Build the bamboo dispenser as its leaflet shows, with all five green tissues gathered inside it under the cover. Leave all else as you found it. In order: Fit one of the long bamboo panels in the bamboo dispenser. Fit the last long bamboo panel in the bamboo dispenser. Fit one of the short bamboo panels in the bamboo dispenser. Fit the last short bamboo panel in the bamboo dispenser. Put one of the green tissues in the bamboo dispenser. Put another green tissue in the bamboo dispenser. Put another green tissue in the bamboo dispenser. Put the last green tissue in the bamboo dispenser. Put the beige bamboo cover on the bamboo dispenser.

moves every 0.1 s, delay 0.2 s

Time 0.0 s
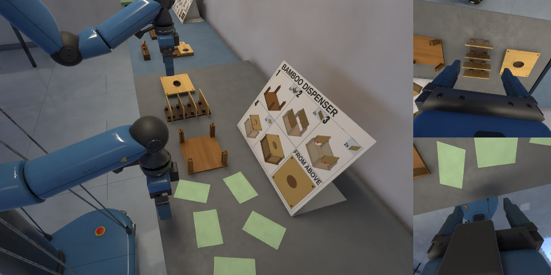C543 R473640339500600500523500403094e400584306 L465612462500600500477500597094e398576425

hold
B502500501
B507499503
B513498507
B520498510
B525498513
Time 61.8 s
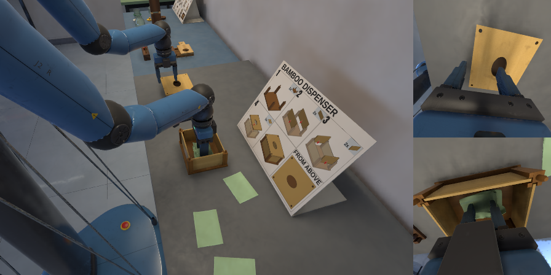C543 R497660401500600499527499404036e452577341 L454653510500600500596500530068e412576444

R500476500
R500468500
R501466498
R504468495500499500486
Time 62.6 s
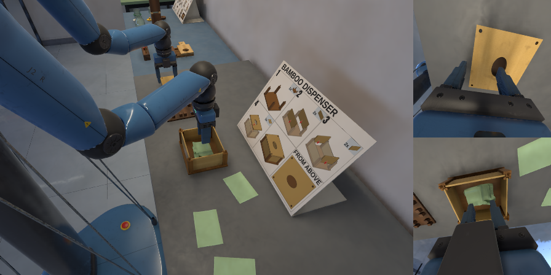C543 R500641398500600500529500404036e450579336 L454653510500600500596500530068e412576444

R535501459499493500500
R535503460500494500500
R533509462500494500500
R529516466499494499500
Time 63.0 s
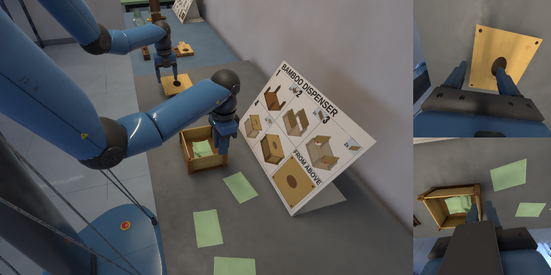C543 R514639381500600500538500407022e453579330 L454653510500600500596500530068e412576444

R520521475499496499500
R511524486
R505523494500499500500
R502518499
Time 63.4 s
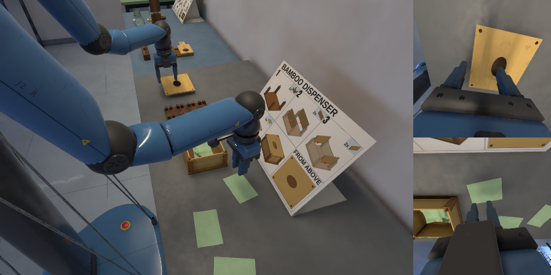C543 R526646367500600500545500411022e457579327 L454653510500600500596500530068e412576444

R500509500
R499502500
R499500500
hold
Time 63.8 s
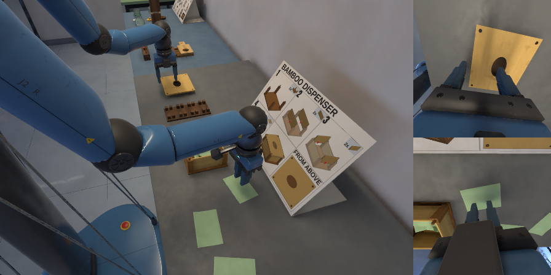C543 R528654365499600500546500411022e460578328 L454653510500600500596500530068e412576444

R500500500
hold
R500503500
R500508500
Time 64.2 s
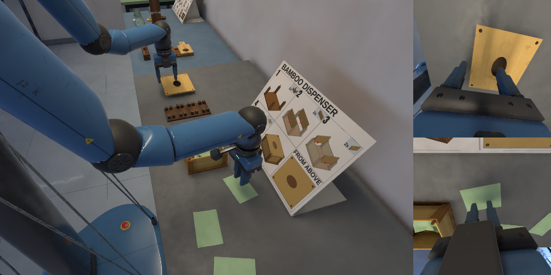C543 R528654365500600500546500411022e459578328 L454653510500600500596500530068e412576444

R500513500
R500517500
R500516500
R500513500
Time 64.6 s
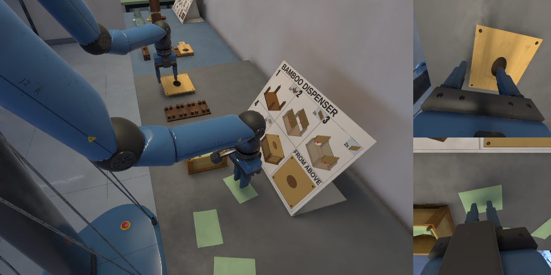C543 R528658365500600500546500411022e460577328 L454653510500600500596500530068e412576444

R500509500
hold
R499501500
R499501500500500500490
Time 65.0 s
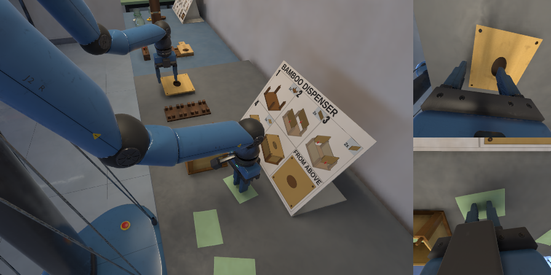C543 R528663365500600500546500411022e462576329 L454653510500600500596500530068e412576444

R500502499500500500490
R500502499500500500490
hold
R499502500500500500494
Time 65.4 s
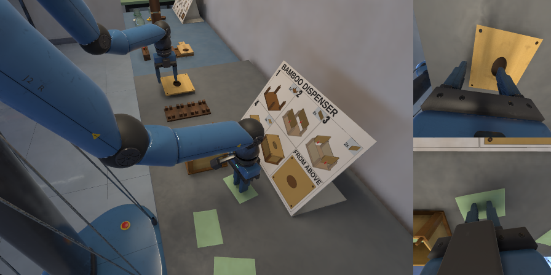C543 R528663365500600500546500411019e462576329 L454653510500600500596500530068e412576444

R499502500500500500494
hold
R499502499500500500495
hold
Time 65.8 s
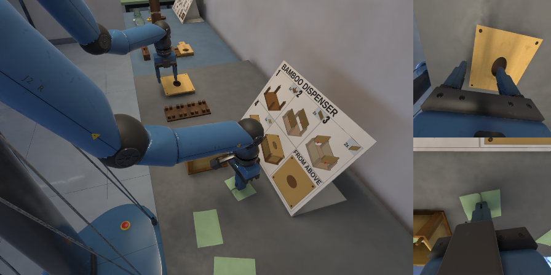C543 R528663365500600500546500411003e462577329 L454653510500600500596500530068e412576444

hold
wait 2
R499493499
R499482499
R500467500500501500500
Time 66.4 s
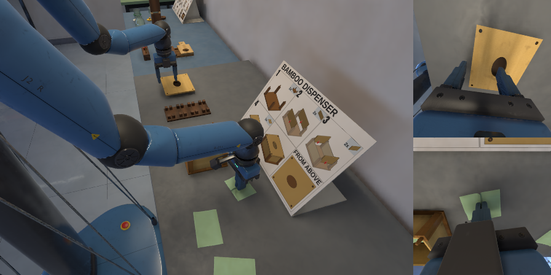C543 R528663365500600500546500411002e462577329 L454653510500600500596500530068e412576444

R499456501500502500500
R495451506500502501500
R490453513499503501500
R481467522499504501500
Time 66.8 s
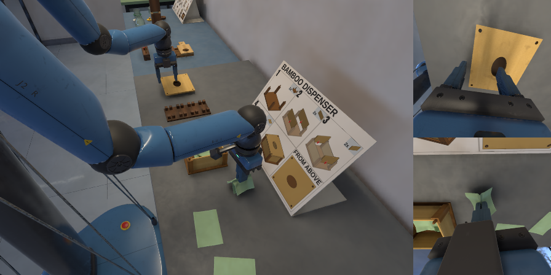C543 R528650365501600500544500410002e458579327 L454653510500600500596500530068e412576444

R473482532500505500500
R467492539500505500500
R464497541500506501500
R464500542500506501500
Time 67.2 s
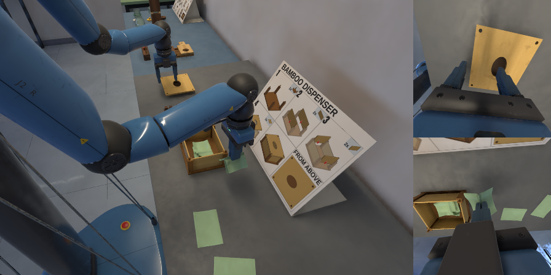C543 R520635375501600500539499408002e454579329 L454653510500600500596500530068e412576444

R466501541501506500500
R471502535501505500500
R477504526501504500500
R486508516
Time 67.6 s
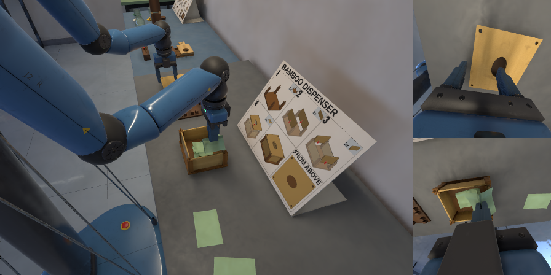C543 R504635393500600499531499405002e450579334 L454653510500600500596500530068e412576444

R493511508
R497507503
R499502500500501500500
R500500500
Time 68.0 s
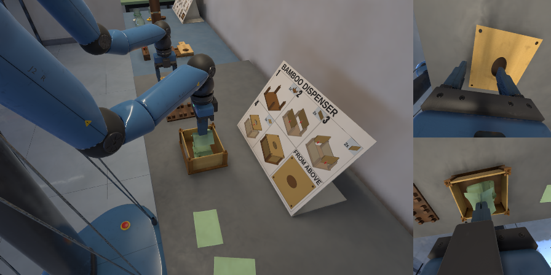C543 R497638401500600500528500404002e449578337 L454653510500600500596500530068e412576444

hold
hold
R500507500
R500517500
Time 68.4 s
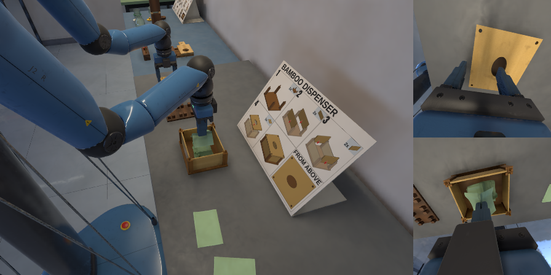C543 R497639401500600500527500404002e449578337 L454653510500600500596500530068e412576444

R500528499
R501534499
R500531500
R500524500501501500500
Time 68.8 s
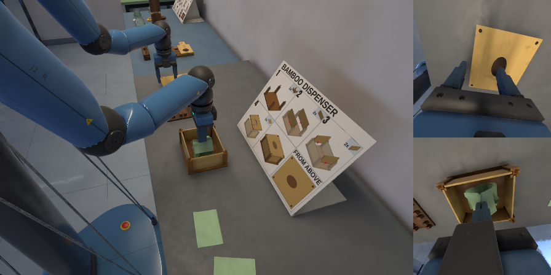C543 R497648401500600499527499404002e450578338 L454653510500600500596500530068e412576444

R500518500
R500513500500500500534
R500507500
R500503500
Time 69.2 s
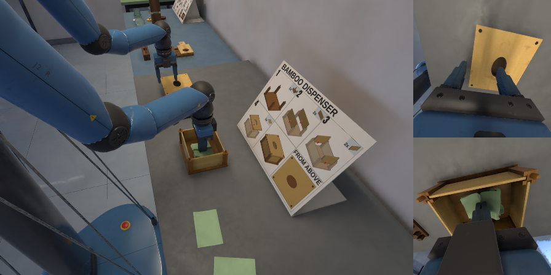C543 R497658401500600500526500403002e451577340 L454653510500600500596500530068e412576444

hold
hold
hold
hold
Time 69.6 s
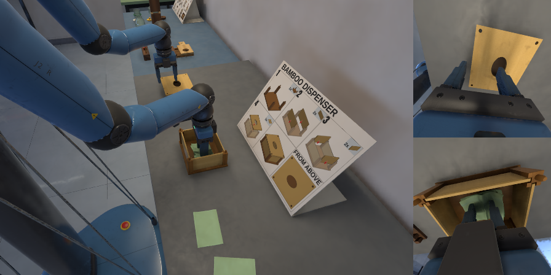C543 R497660401500600500526500404036e452577340 L454653510500600500596500530068e412576444

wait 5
R500493500
R500486500
R499478500
R499471499
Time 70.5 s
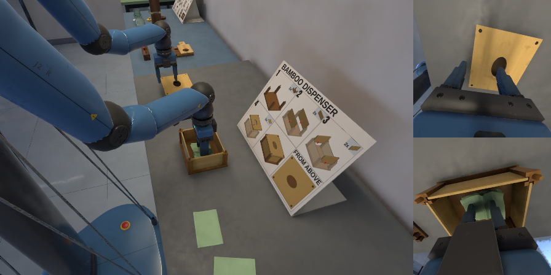C543 R497658401500600500526500404036e451577340 L454653510500600500596500530068e412576444

R500467498
R501468494500500500486
R502475480
R502485465500501501500
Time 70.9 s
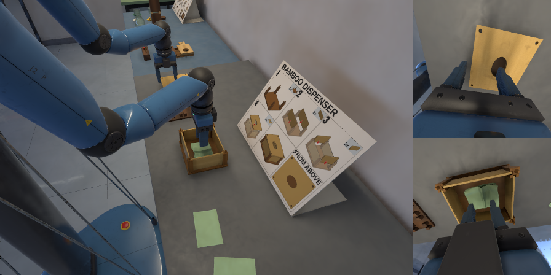C543 R497645401500600500526500404036e449578337 L454653510500600500596500530068e412576444

R502493454500502501500
R503498449499502500500
R504501447
R503502447499501500500
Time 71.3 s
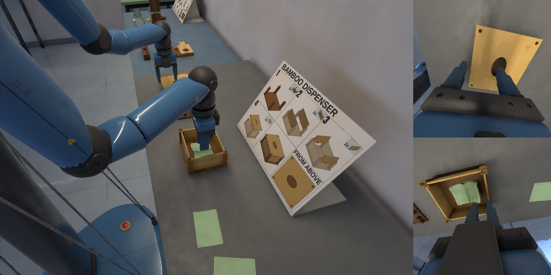C543 R498639385500600501525501403022e445582328 L454653510500600500596500530068e412576444

R503504447500502500500
R504506448500502500500
R503508448499502500500
R503509448
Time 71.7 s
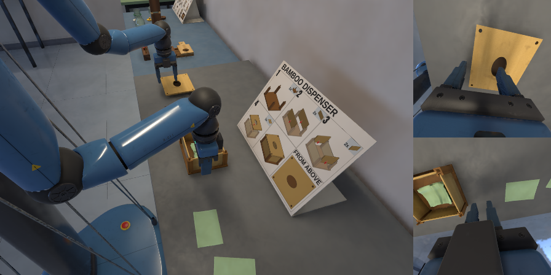C543 R500640361500600501522501403022e436584316 L454653510500600500596500530068e412576444

R503511452499501500500
R503513457
R502516467499501499500
R502518478
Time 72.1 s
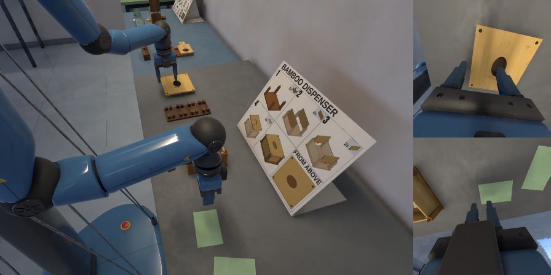C543 R501644340499600501521501402022e428584310 L454653510500600500596500530068e412576444

R501518488
R500517496
R500510499
hold
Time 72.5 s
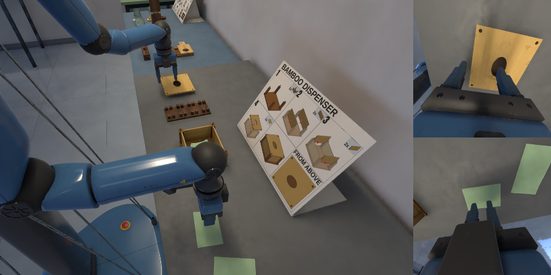C543 R502652331500600500520500402022e425584310 L454653510500600500596500530068e412576444

hold
hold
R499505500500502500500
R499511500500504500500
R499515500500505500500
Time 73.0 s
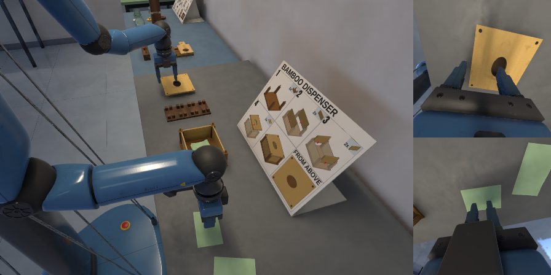C543 R502654331500600500519500402022e425584310 L454653510500600500596500530068e412576444

R499517500500504500500
R499516500500503500500
R500512500
R500507500
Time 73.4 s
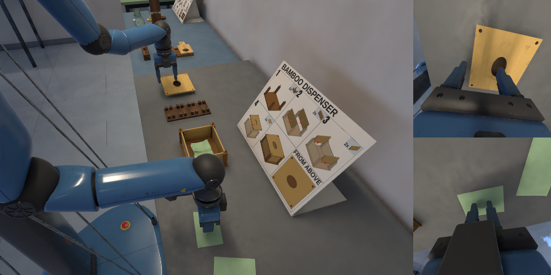C543 R501661331500600500513500401022e426584310 L454653510500600500596500530068e412576444

hold
R499501499500500500490
R500502499500500500490
R500502500500500500490
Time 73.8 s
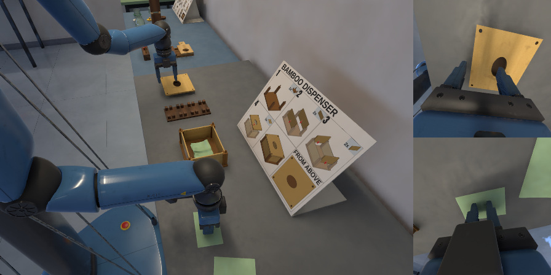C543 R501663331500600500512500401022e427584310 L454653510500600500596500530068e412576444

hold
R499502499
R499502499500500500494
R499502499500500501494
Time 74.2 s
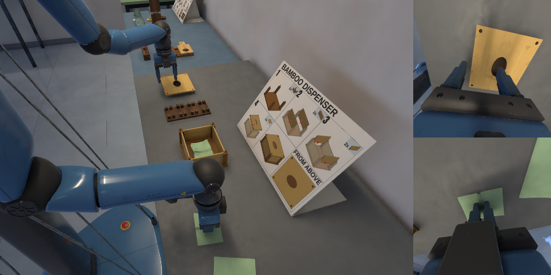C543 R502663332500600500512500401012e427584310 L454653510500600500596500530068e412576444

R499502499500500501494
hold
R499502500500500500495
hold
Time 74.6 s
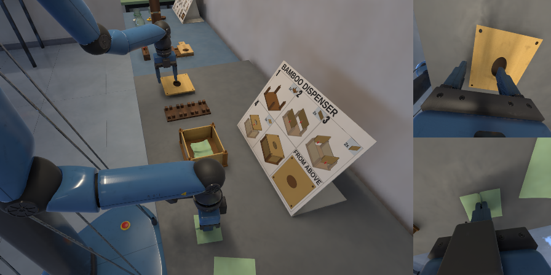C543 R502663331500600500512500401003e427584311 L454653510500600500596500530068e412576444

hold
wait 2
R499495499
R499485500
R500471502500499500500
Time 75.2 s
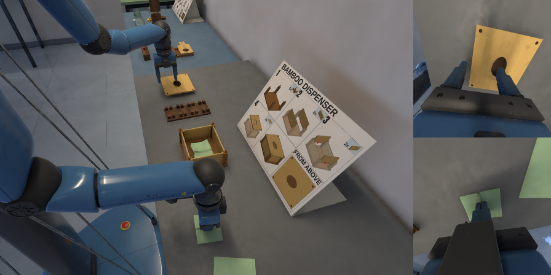C543 R501663331500600500512500401002e427584310 L454653510500600500596500530068e412576444

R499461506
R498458516500498500500
R498461527
R498468537500498501500
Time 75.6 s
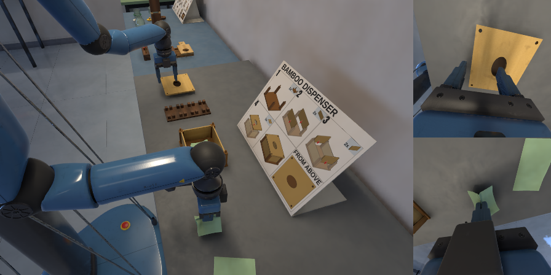C543 R501649333501600500513500401002e425584310 L454653510500600500596500530068e412576444

R498476544500497501500
R497484548500497501500
R497490551501497501500
R497495552501497500500
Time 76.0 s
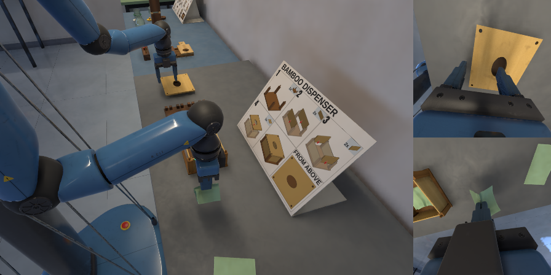C543 R500637350500600499517499401002e429584311 L454653510500600500596500530068e412576444

R496497552500497500500
R496499552501497500500
R497500551501497500500
R497500550
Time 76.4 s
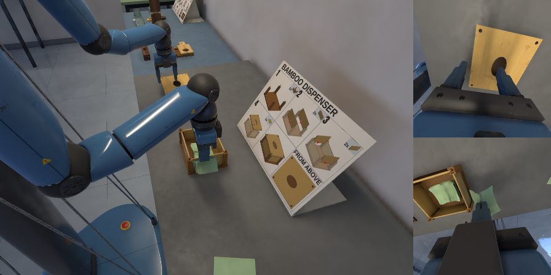C543 R499634373500600499521499402002e438584319 L454653510500600500596500530068e412576444

R497500549501498501500
R497502540501498501500
R498504530500498500500
R499508518
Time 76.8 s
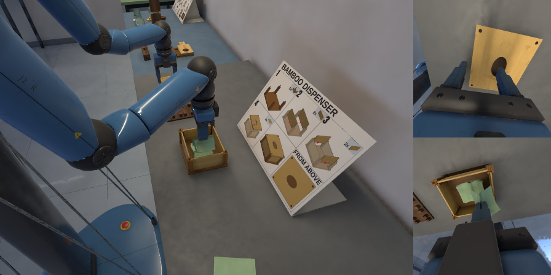C543 R498635394500600500525500403002e446581331 L454653510500600500596500530068e412576444

R499509508
R499506502
R500502501
hold
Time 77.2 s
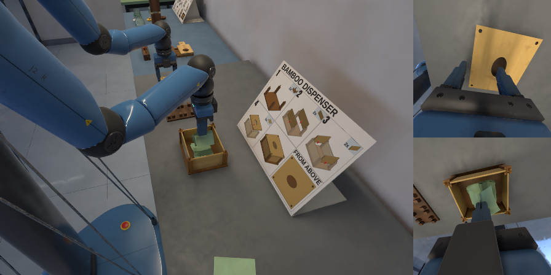C543 R497638401500600499526499403002e449578337 L454653510500600500596500530068e412576444

hold
hold
hold
hold
hold
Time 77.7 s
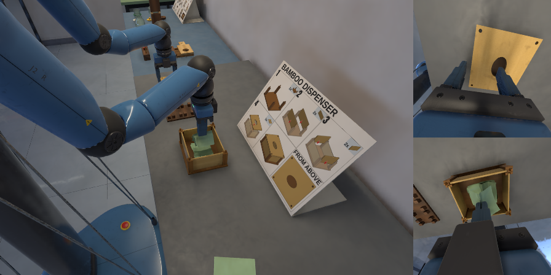C543 R497639401500600500526500403002e449578337 L454653510500600500596500530068e412576444

hold
R500501499
R500507500
R500516500500499500500
R500526500
R500533500
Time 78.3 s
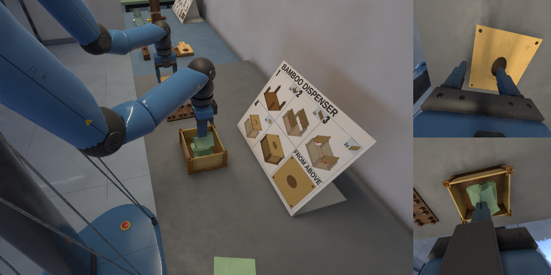C543 R497641401500600500526500403002e449578337 L454653510500600500596500530068e412576444

R500530500
R500523500
R500518499
R499514499501500500534
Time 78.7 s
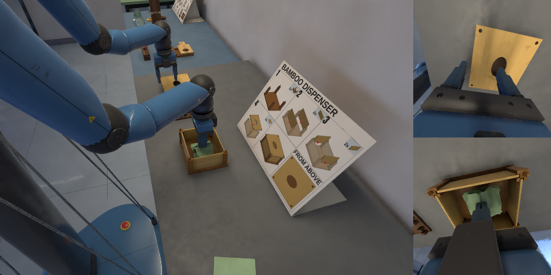C543 R497654401500600499527499404002e450578339 L454653510500600500596500530068e412576444

R500507500
R500502500
hold
hold
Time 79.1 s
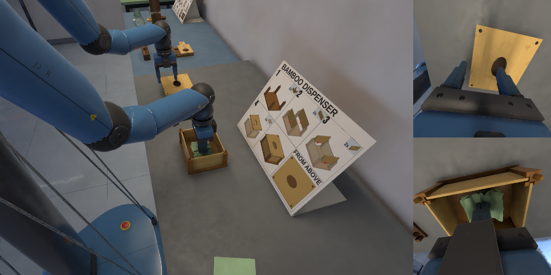C543 R497659401500600500527500404006e451577340 L454653510500600500596500530068e412576444

R500500500
hold
hold
hold
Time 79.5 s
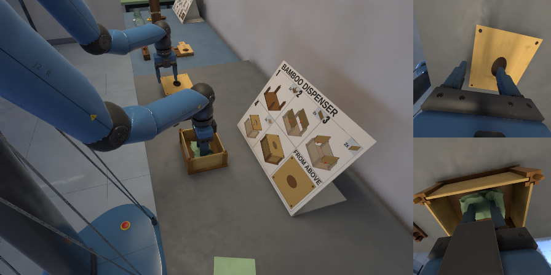C543 R497659401500600500527500404036e451577340 L454653510500600500596500530068e412576444

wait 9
R500494500
R500486500
R500476500
R500470499
R500468497500499500500
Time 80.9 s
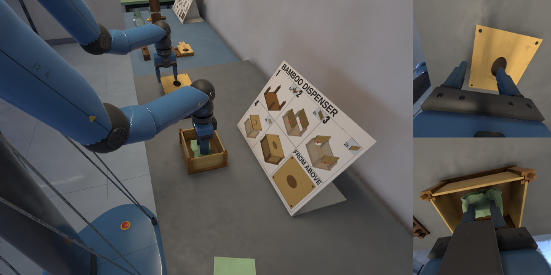C543 R497655401500600500527500404036e451577339 L454653510500600500596500530068e412576444

R501469494500497500486
R503477483499494500500
R506487471499490500500
R509494460500486500500
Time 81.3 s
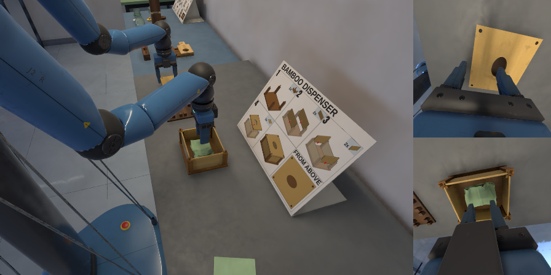C543 R498641399500600501530501405036e449579336 L454653510500600500596500530068e412576444

R510499453500483500500
R510501450499482500500
R511501450499482500500
R511502450499482500500
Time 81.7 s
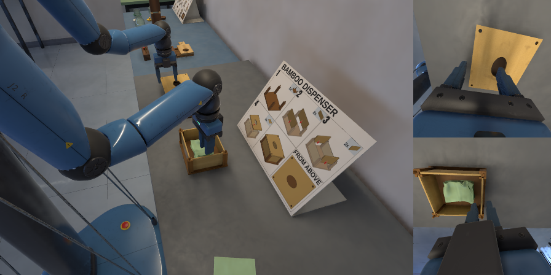C543 R502639381500600501550501414022e445582326 L454653510500600500596500530068e412576444

R511503450499482500500
R511504450500482500500
R511505449500482500500
R511505449499482499500
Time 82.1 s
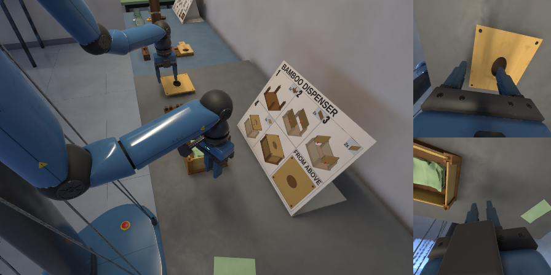C543 R506640359500600500572501431022e439584317 L454653510500600500596500530068e412576444

R511505449499482499500
R512505450499482500500
R512505450499482500500
R512504449499482499500
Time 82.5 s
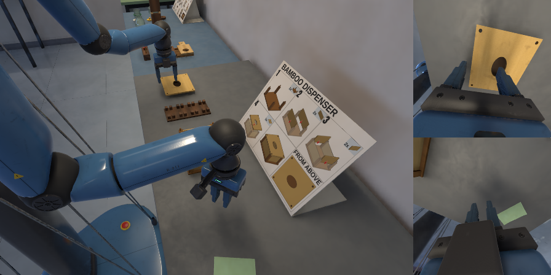C543 R511642336500600501588501453022e435584313 L454653510500600500596500530068e412576444

R511505450499482499500
R511506453499483500500
R510508458499485500500
R508512467499488499500
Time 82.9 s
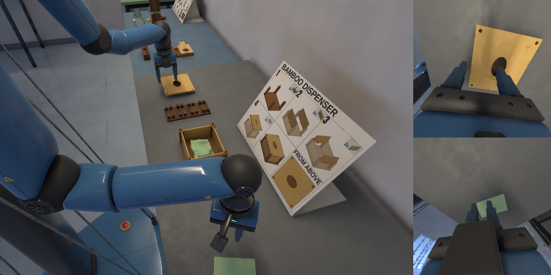C543 R516644315500600501598500479022e436584312 L454653510500600500596500530068e412576444

R506516478499492499500
R503518489499496500500
R501516496
R501510499
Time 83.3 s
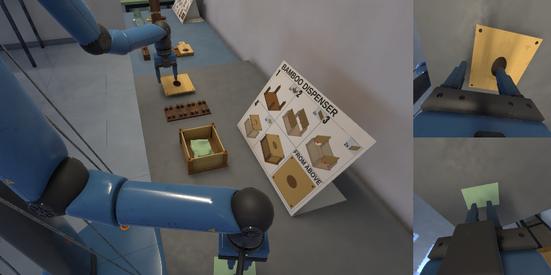C543 R519650302500600500600500495022e440584310 L454653510500600500596500530068e412576444

hold
hold
hold
R499505500
R498512500
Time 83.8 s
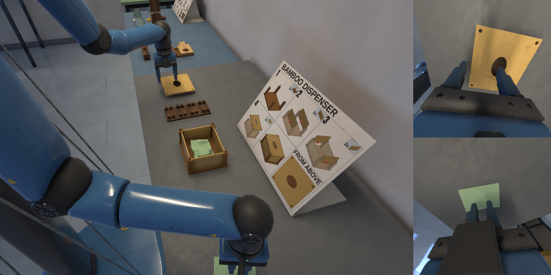C543 R519654302500600500600500495022e441584310 L454653510500600500596500530068e412576444

R498516500
R499516499
R500514499
R500511500
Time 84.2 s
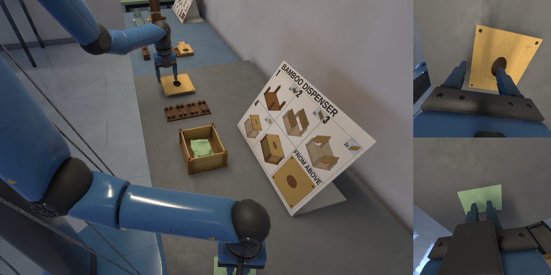C543 R519658302500600500600500495022e441584310 L454653510500600500596500530068e412576444

R499506500
R499503500500500500478
hold
hold
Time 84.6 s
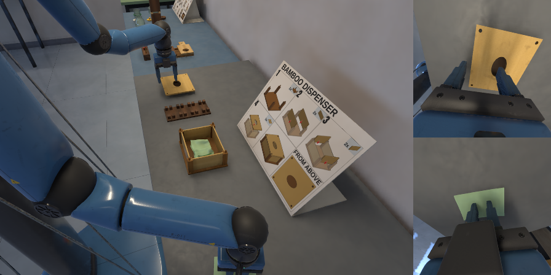C543 R519663301500600500600500495022e442584310 L454653510500600500596500530068e412576444

hold
hold
hold
hold
